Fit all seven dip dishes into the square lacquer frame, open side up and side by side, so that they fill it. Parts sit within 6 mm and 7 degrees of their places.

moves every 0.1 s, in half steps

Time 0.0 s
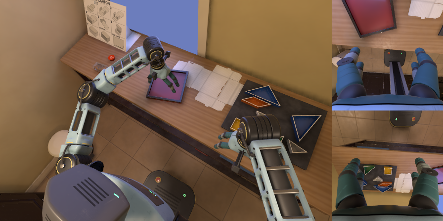C564 R538661276497600503411496544112t519434631i519566631m481566631r481434631e538599199 L472676361499600497588500452112t519566631i519434631m481434631r481566631e406645331

R498498498 L498498498
B501500503
B502498510
L498500498 B504497520
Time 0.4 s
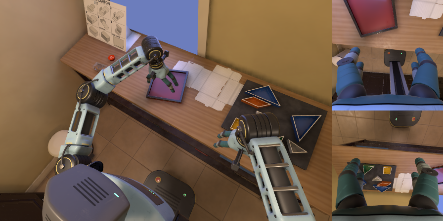C564 R538660278497600503410496543112t519434631i519566631m481566631r481434631e539599200 L470676361499600497589500453112t519566631i519434631m481434631r481566631e405645331

B506495530
B508494540
B510492549
B512491557
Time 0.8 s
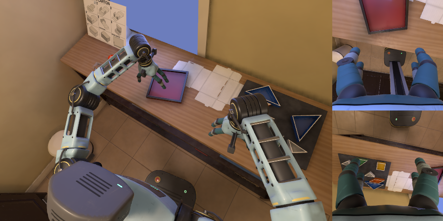C564 R534661291496600503405496532112t519434631i519566631m481566631r481434631e544599213 L457676366499600497593500464112t519566631i519434631m481434631r481566631e397645328

B513490565
B515489571
B516488577
B517488581
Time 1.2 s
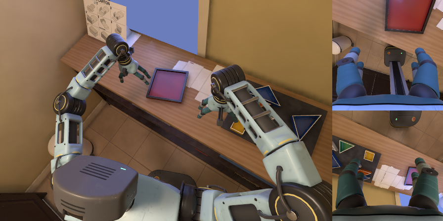C564 R524661313496600502401496511112t519434631i519566631m481566631r481434631e550599237 L433676370500600497599500485112t519566631i519434631m481434631r481566631e383645321

B517488584
B518487585
B518487586
B518487585
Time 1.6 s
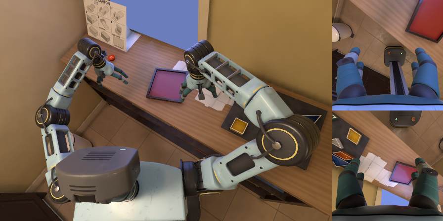C564 R507661336496600501401496487112t519434631i519566631m481566631r481434631e550599268 L405676369500600497600500509112t519566631i519434631m481434631r481566631e368645309

B517488582
B516488578
B515489574
B514490568
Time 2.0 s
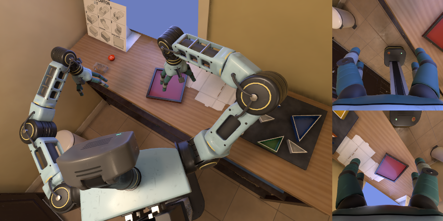C564 R487661352496600500406496466112t519434631i519566631m481566631r481434631e544599296 L380676362501600497595500531112t519566631i519434631m481434631r481566631e357645295

B513491561
B511492553
B509493544
B507494535
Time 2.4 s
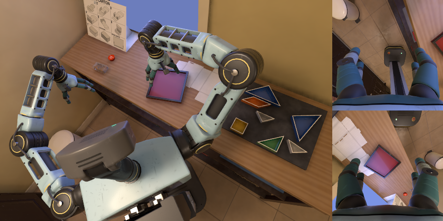C564 R472661360496600499412496452112t519434631i519566631m481566631r481434631e536599314 L365676354501600497590500544112t519566631i519434631m481434631r481566631e351645284

B505496525
B503498515
hold
hold
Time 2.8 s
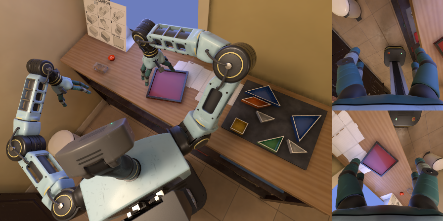C564 R468661361496600499414496449112t519434631i519566631m481566631r481434631e533599320 L361676352502600497588500547112t519566631i519434631m481434631r481566631e350645280

hold
R502500498
hold
hold
hold
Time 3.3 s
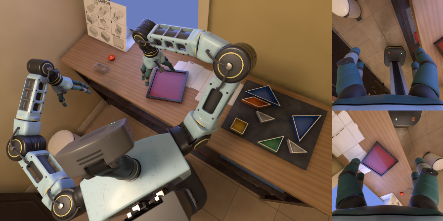C564 R468661361496600499414496449112t519434631i519566631m481566631r481434631e533599319 L361676352501600497588500547112t519566631i519434631m481434631r481566631e350645280

R506508497t500503500i500497500m500497500r500503500
R512520498500498500500t500512500i500488500m500488500r500512500e516516514
R528530500t500512500e534532521
R543538502500496500500t500511500i500489500m500489500r500511500e553548526
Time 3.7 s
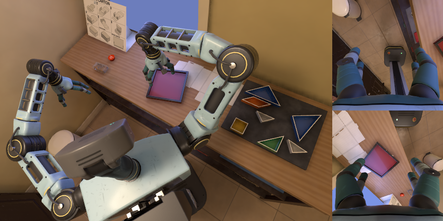C564 R471664361496600499414496448093t519446631i519555632m481555632r481445632e535601321 L361676352502600497588500547112t519566631i519434631m481434631r481566631e350645280

R563540505500494500500t500511499i500490499m500490499r500510499e568562520
R580544504500490500500t500511500i500489500m500489500r500511500e576570511
R598550503500488500500t500511500i500489500m500489500r500511500
R607552500502488498500t500512500i500488500m500488500r500512500
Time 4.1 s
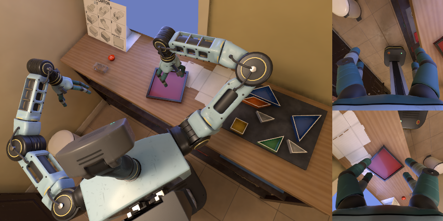C564 R485672363495600499417495444067t519459631i519543631m481543631r481457631e549613323 L361676352502600497588500547112t519566631i519434631m481434631r481566631e350645280

R615552497502488498500t500511500i500489500m500489500r500511500
R616548492501488496500t500505500i500490500m500490500r500510500e576590456
R616548489499486496500t500503500i500495500m500495500r500505500e558550430
R615546485499486496500t500503499i500497499m500497499r500503499
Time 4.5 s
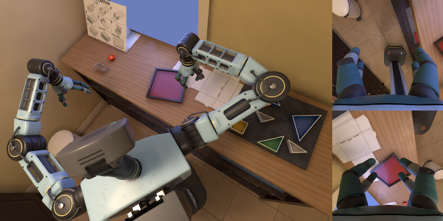C564 R504681362494600499422495438049t519468631i519533631m481533631r481467631e563629315 L361676352501600497588500547112t519566631i519434631m481434631r481566631e350645280

R619544482499486496500t500510499i500488498m500488498r500512498
R621542482500488498500t500501500i500499500m500499500r500501500
R623542481500488498500t500497500
R622542479502488498500
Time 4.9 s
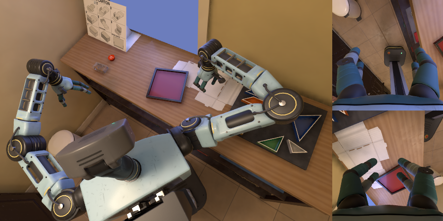C564 R524689360494600498427495432044t519470631i519530631m481530631r481470631e566626298 L361676352502600497588500547112t519566631i519434631m481434631r481566631e350645280

R622542475501488496500t500498500
R619542470501488496500
R619540468499490496500
R620540466500490498500
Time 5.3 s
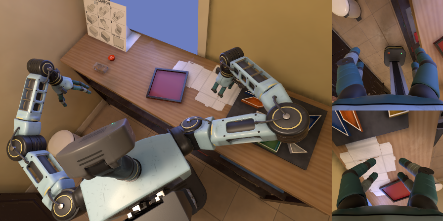C564 R544696355495600498432495427047t519469631i519531631m481531631r481469631e566625285 L361676352502600497588500547112t519566631i519434631m481434631r481566631e350645280

R620538464500490498500
R619538460500488498500e499512454
R615538456502488498500
R612540453502488498500
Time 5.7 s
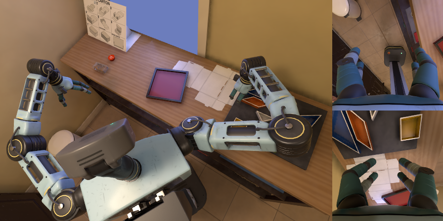C564 R564703349495600498438495422047t519469631i519531631m481531631r481469631e566627277 L361676352501600497588500547112t519566631i519434631m481434631r481566631e350645280

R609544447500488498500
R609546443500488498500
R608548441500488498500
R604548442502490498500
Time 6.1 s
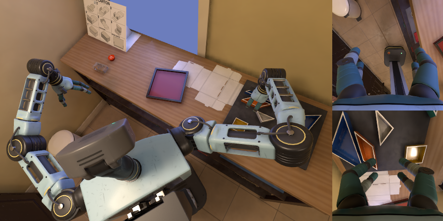C564 R582712340495600497444495417047t519469631i519531631m481531631r481469631e566630272 L361676352501600497588500547112t519566631i519434631m481434631r481566631e350645280

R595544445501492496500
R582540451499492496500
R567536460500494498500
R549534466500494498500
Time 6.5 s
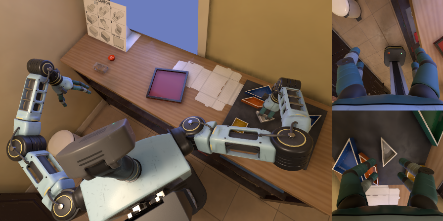C564 R596719333495600497448495415047t519469631i519531631m481531631r481469631e566633270 L361676352501600497588500547112t519566631i519434631m481434631r481566631e350645280

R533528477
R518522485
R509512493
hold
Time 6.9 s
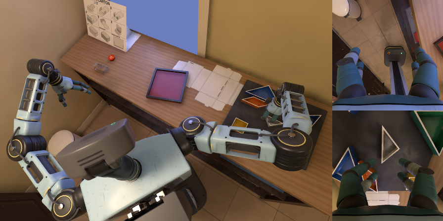C564 R599723331496600497449496414047t519469631i519531631m481531631r481469631e567635270 L361676352501600497588500547112t519566631i519434631m481434631r481566631e350645280

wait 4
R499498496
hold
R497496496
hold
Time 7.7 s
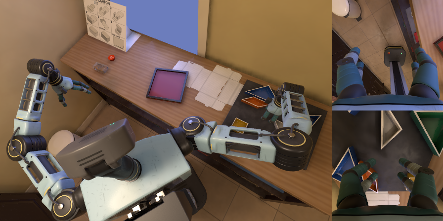C564 R599723331497600497449496414047t519469631i519531631m481531631r481469631e567635270 L361676352501600497588500547112t519566631i519434631m481434631r481566631e350645280

hold
R499498496
hold
R505500493
R512500488500502500500
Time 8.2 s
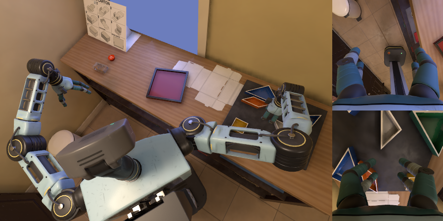C564 R599723330497600497449496414047t519469631i519531631m481531631r481469631e567635270 L361676352501600497588500547112t519566631i519434631m481434631r481566631e350645280

R525502480
R538502472500504500500
R551504464500506500500
R558506457500508500500
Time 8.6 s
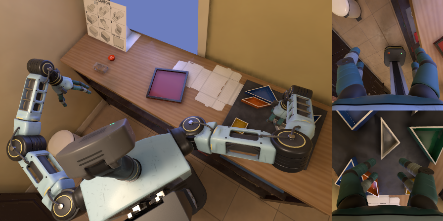C564 R606723326496600497447496416047t519469631i519531631m481531631r481469631e567636269 L361676352501600497588500547112t519566631i519434631m481434631r481566631e350645280

R558510457500508500500
R553512460500506498500e503524493
R540514470500506498500e504522497
R525516480
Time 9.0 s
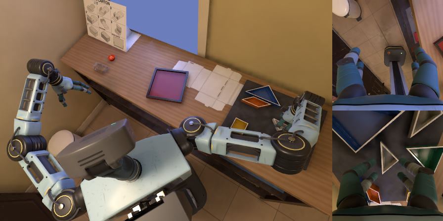C564 R615726320496600497443495418047t519469631i519531631m481531631r481469631e568640269 L361676352501600497588500547112t519566631i519434631m481434631r481566631e350645280

R514512488
hold
R501502496
hold
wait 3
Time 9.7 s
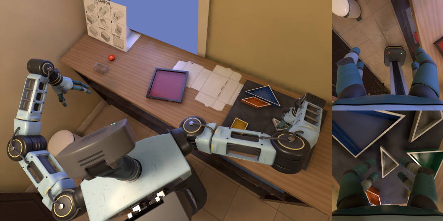C564 R616727319496600497443496418047t519469631i519531631m481531631r481469631e568641269 L361676352501600497588500547112t519566631i519434631m481434631r481566631e350645280

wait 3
R498506498
R498514500502500500500
R496522501
R498524498e503502510
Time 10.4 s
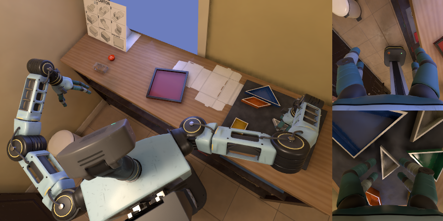C564 R616730319496600498443496418047t519469631i519531631m481531631r481469631e568642269 L361676352501600497588500547112t519566631i519434631m481434631r481566631e350645280

R497524496e504498514
R499522496e504496516
R500516498e504500512
R500510498e503502508
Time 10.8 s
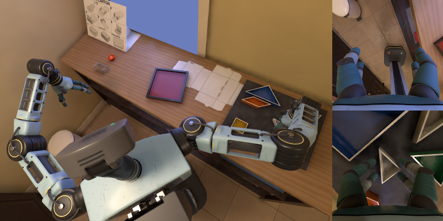C564 R616734319496600498443496418047t519469631i519531631m481531631r481469631e569641271 L361676352501600497588500547112t519566631i519434631m481434631r481566631e350645280

R500504498
hold
hold
Rt500504500i500495500m500495500r500505500
hold
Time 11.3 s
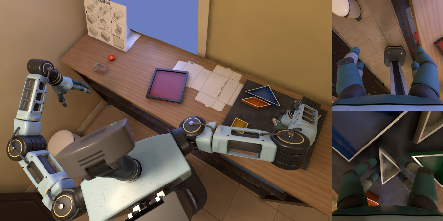C564 R616734319497600498443496418043t519471631i519529631m481529631r481471631e569642272 L361676352501600497588500547112t519566631i519434631m481434631r481566631e350645280

Rt500505500i500495500m500495500r500505500
Rt500504500i500495500m500495500r500505500
Rt500504500i500495500m500495500r500505500
Rt500504500i500495500m500495500r500505500
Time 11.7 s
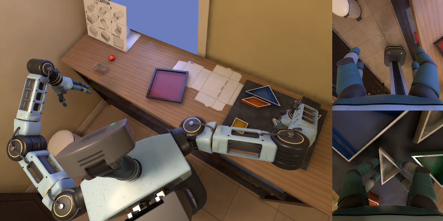C564 R616734319497600498443496418032t519476631i519524631m481524631r481476631e569642272 L361676352501600497588500547112t519566631i519434631m481434631r481566631e350645280

Rt500504500i500495500m500495500r500505500
Rt500504501i500495500m500499500r500501500
Rt500502499i500495498m500495498r500505498
Rt500508497i500487495m500486495r500514495
Rt500512495i500480492m500478492r500521492
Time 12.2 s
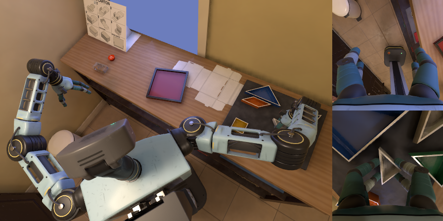C564 R616734319497600498443496418026t519478631i519521631m481522631r481478631e569642272 L361676352501600497588500547112t519566631i519434631m481434631r481566631e350645280

Rt500509497i500485495m500483495r500517495
Ri500485495m500484495r500516495
hold
Rt500509497r500517494
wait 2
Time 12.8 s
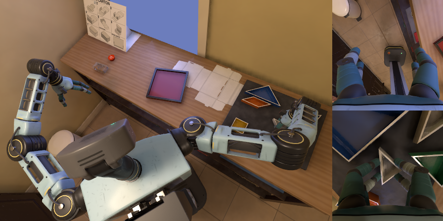C564 R616734319497600498443496418025t519479630i519520631m481521631r481479631e569642272 L361676352501600497588500547112t519566631i519434631m481434631r481566631e350645280

R500490498
R498478498
R494466501500502500500
R487458508500504500500
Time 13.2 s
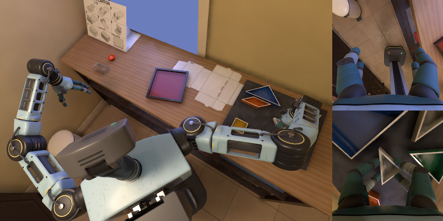C564 R615731320497600498443496418025t519479630i519520631m481521631r481479631e569640271 L361676352501600497588500547112t519566631i519434631m481434631r481566631e350645280

R473456524500508500500
R458462545500514500500t500510497i500483494m500482494r500518494
R443470561500520500500t500511497i500481493m500480493r500520493
R430476573500524502500t500513496i500479492m500478491r500522491e501476530
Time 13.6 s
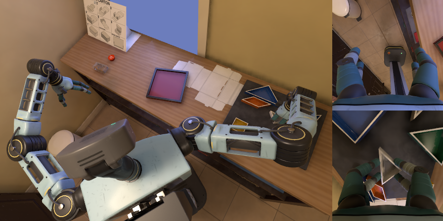C564 R608725328497600498436496424025t519479630i519520631m481521631r481479631e568635273 L361676352501600497588500547112t519566631i519434631m481434631r481566631e350645280

R419482581500526502500r500523491e502480538
R414486586500526502500m500478491e503484544
R410490586500528500500e504486550
R408492589500528500500e504490554
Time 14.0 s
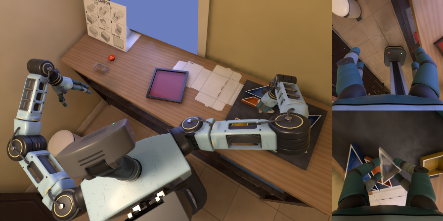C564 R593722343497600498424496435025t519479630i519520631m481521631r481479631e568631280 L361676352501600497588500547112t519566631i519434631m481434631r481566631e350645280

R406492587502528502500
R403492583502528502500
R401492578502528502500
R396494576500528502500
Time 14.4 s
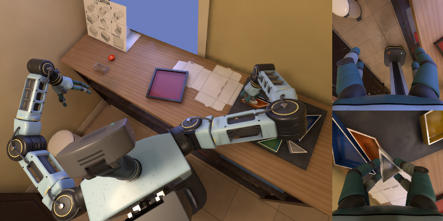C564 R577721358496600499414496448025t519479630i519520631m481521631r481479631e568630290 L361676352501600497588500547112t519566631i519434631m481434631r481566631e350645280

R394498573500528502500e503518562
R393500571500528502500
R393500567502528500500
R393500567502528500500
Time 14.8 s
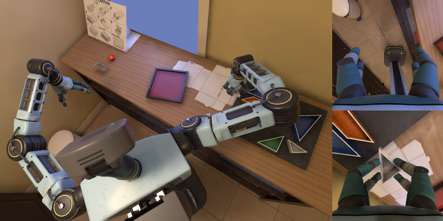C564 R559722370496600499407496463025t519479630i519520631m481521631r481479631e568633301 L361676352501600497588500547112t519566631i519434631m481434631r481566631e350645280

R389500565502528500500
R387500566500528502500
R387502566502528502500
R388502563502528502500
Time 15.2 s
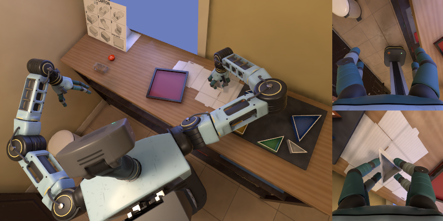C564 R540722382496600500402496479025t519479630i519520631m481521631r481479631e567640314 L361676352501600497588500547112t519566631i519434631m481434631r481566631e350645280

R390504559502528500500
R389506557502528500500
R387508556502528500500
R386508552502528502500
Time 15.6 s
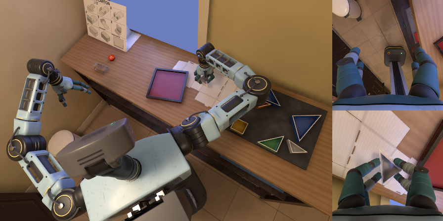C564 R521723393496600501400497496025t519479630i519520631m481521631r481479631e562653327 L361676352501600497588500547112t519566631i519434631m481434631r481566631e350645280

R388508547502526502500
R391510543502526502500e430572569
R398510538502524500500e428556561
R410512532502520500500
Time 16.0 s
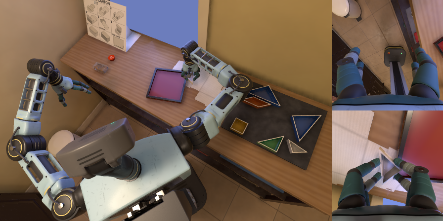C564 R502725401496600501401496511025t519479630i519520631m481521631r481479631e551666339 L361676352501600497588500547112t519566631i519434631m481434631r481566631e350645280

R425512526502516500500
R440514519502514500500
R455514513502510500500
R469514509502508500500
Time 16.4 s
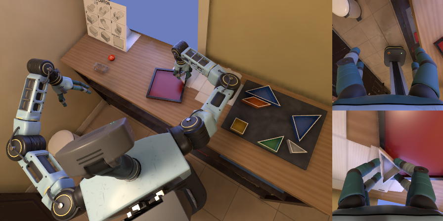C564 R492728405497600502402496519025t519479630i519520631m481521631r481479631e542672345 L361676352501600497588500547112t519566631i519434631m481434631r481566631e350645280

R483510505
R492508501
R496504499
hold
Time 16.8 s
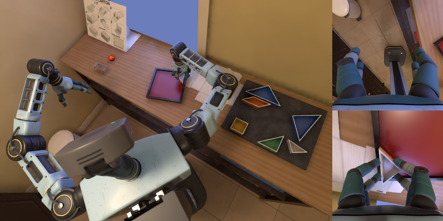C564 R491730406497600502402496520025t519479630i519520631m481521631r481479631e540673346 L361676352501600497588500547112t519566631i519434631m481434631r481566631e350645280

hold
hold
R500502500
R500506500
R498510502
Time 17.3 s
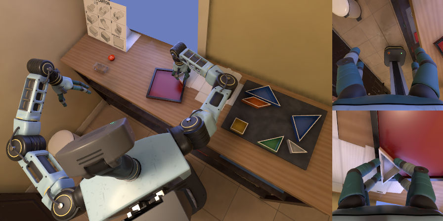C564 R491731406496600502402496520025t519479630i519520631m481521631r481479631e540673346 L361676352501600497588500547112t519566631i519434631m481434631r481566631e350645280

R498514500
R498514500
R500514498
R499510496
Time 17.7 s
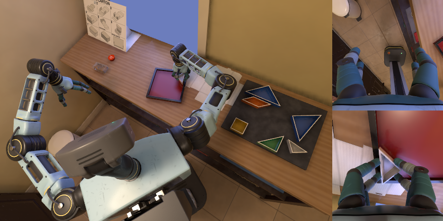C564 R490733406496600502402496520025t519479630i519520631m481521631r481479631e539674346 L361676352501600497588500547112t519566631i519434631m481434631r481566631e350645280

R499508496
R499504496
hold
hold
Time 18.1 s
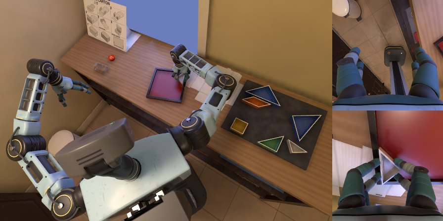C564 R490734406497600503402496520025t519479630i519520631m481521631r481479631e539674346 L361676352501600497588500547112t519566631i519434631m481434631r481566631e350645280

R501500496500502500500
hold
hold
R501500496
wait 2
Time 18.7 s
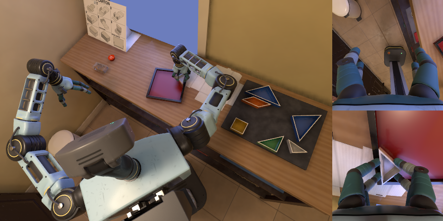C564 R491734406497600503402496521026t519479630i519520631m481521631r481479631e539674346 L361676352501600497588500547112t519566631i519434631m481434631r481566631e350645280

hold
Rt500506498i500489496m500488496r500512496
Rt500499500i500499500m500499500r500499500
Rt500498500i500502500m500502500r500498500
Rt500496500i500504500m500504500r500496500
Rt500493500i500508500m500508500r500492500
Rt500493501i500509500m500508500
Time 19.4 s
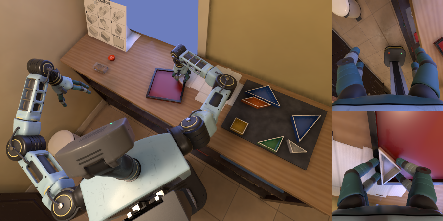C564 R491734406497600502402496521037t519473630i519526631m481527631r481474631e539674346 L361676352501600497588500547112t519566631i519434631m481434631r481566631e350645280

Rt500496501i500506500m500505500r500493500
Rm500502500r500494500
Rr500496500
Rr500500501
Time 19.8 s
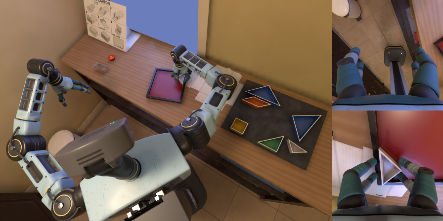C564 R491735406497600502402496521044t519470631i519530631m481530631r481468631e539674346 L361676352501600497588500547112t519566631i519434631m481434631r481566631e350645280

Rr500502500
Rr500502500
hold
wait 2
R500488498
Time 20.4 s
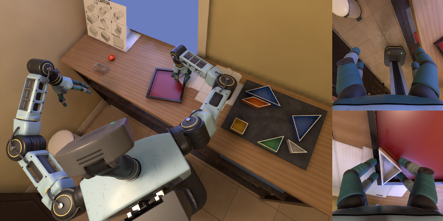C564 R491734406497600502402496521044t519470631i519530631m481530631r481470631e539674346 L361676352501600497588500547112t519566631i519434631m481434631r481566631e350645280

R502478498
R510466497
R519462493500498500500
R540466486500492500500
